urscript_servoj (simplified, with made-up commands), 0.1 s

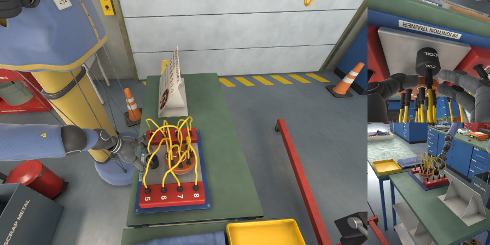R joints 67 84 -110 125 -16 -20 -6, 557 -414 107, 48 31 -82, -42 90 10, 35, tips 0 -29 159, 15 28 160, -15 28 160. Torso joints 936. Base. Camera 793 -788 808, -13 65 -75, 98 18 -1
servoj([1.1624, 1.4712, -1.9250, 2.1738, -0.2708, -0.3561, -0.1031])
rq_move(196)
set_thumb([0.000, -0.029, 0.159])
set_index([0.015, 0.028, 0.160])
set_middle([-0.015, 0.028, 0.160])
set_torso([0.936])
set_base([0.000, 0.000, 0.0000])

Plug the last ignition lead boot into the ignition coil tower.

servoj([1.1737, 1.5346, -1.9035, 2.2194, -0.3095, -0.3404, -0.1045])
set_base([0.000, 0.000, -0.0002])
